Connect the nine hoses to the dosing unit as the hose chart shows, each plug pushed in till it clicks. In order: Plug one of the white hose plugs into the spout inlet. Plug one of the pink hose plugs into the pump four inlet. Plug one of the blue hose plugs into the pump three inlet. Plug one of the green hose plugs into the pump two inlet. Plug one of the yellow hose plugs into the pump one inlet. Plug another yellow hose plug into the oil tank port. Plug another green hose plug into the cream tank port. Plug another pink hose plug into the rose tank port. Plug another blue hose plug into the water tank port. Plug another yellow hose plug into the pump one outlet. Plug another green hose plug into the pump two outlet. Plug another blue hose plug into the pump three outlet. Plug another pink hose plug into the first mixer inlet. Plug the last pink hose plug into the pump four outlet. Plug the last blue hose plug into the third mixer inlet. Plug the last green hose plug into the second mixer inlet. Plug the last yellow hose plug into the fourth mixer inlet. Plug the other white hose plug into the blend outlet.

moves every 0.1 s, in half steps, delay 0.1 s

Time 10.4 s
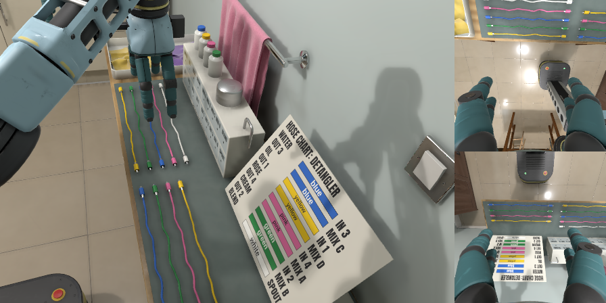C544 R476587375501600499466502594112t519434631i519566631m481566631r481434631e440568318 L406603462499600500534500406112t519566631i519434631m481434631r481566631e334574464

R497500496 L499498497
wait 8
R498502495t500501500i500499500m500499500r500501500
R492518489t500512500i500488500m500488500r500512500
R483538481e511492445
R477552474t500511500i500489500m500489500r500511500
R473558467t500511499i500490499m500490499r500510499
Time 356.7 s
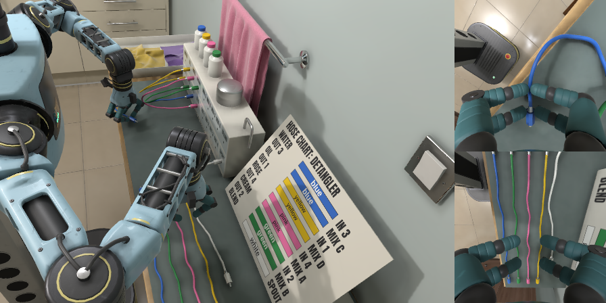C544 R493671372499600499594501534024t519480609i519520609m481520609r481480609e466616299 L434695483499600501552500585001t519508610i519491610m481487609r481513609e376630529

L519448558499468497500
L522444570499462497500
L522444579499458497500
L524444585501456498500
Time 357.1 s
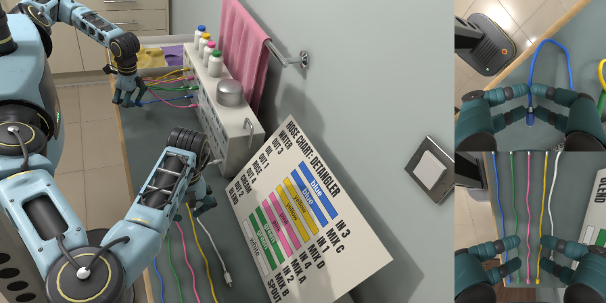C544 R493671372499600499594501534024t519480609i519520609m481520609r481480609e466616299 L438686493500600500536500593001t519508610i519491610m481487609r481513609e372622530

L523444586500456500500
L520444587500454500500
L520450587500454500500
L524460589500456500500
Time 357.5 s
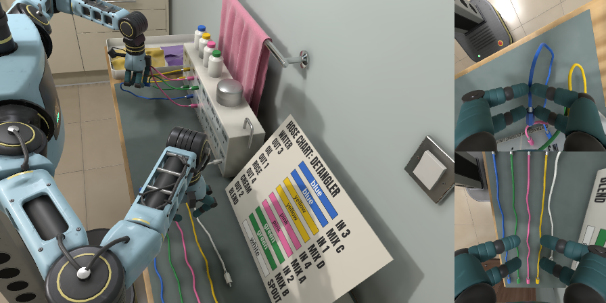C544 R493671372499600499594501534024t519480609i519520609m481520609r481480609e466616299 L442676508500600499510501600000t519508610i519491610m481487609r481513609e369616530

L530476590502456501500
L537488593502458501500
L541498591503460499500
L544504583503466499500
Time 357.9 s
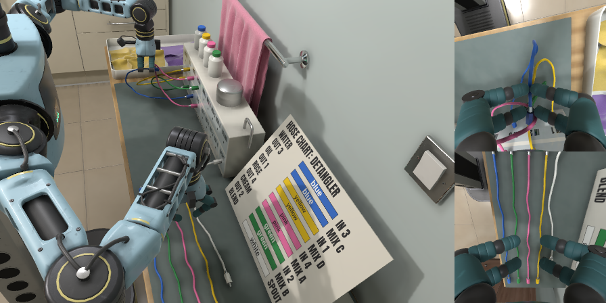C544 R493671372499600499594501534024t519480609i519520609m481520609r481480609e466616299 L447672523500600499484501599000t519508610i519491610m481488608r481513609e370617530

L545506568503474499500
L546506548503484499500
L546502533503490499500i500504498
L543500521
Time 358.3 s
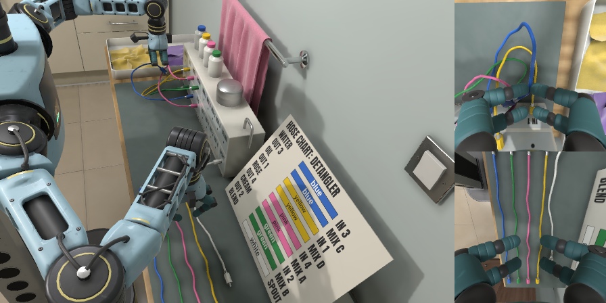C544 R493671372499600499594501534024t519480609i519520609m481520609r481480609e466616299 L455673535500600499469501595001t519508610i519491610m481489608r481511608e378622530

L540500515
L532500511
L523500507
L512500503
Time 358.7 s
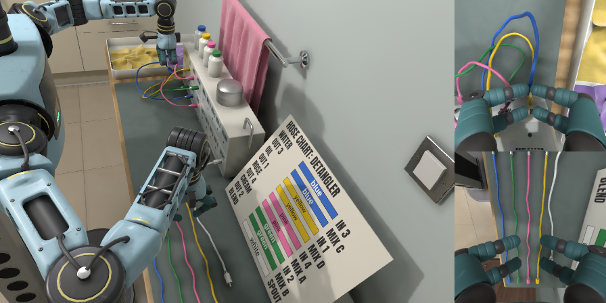C544 R493671372499600499594501534024t519480609i519520609m481520609r481480609e466616299 L462673538500600499468501595001t519508610i519491610m481489608r481511608e386626530

hold
hold
hold
hold
hold
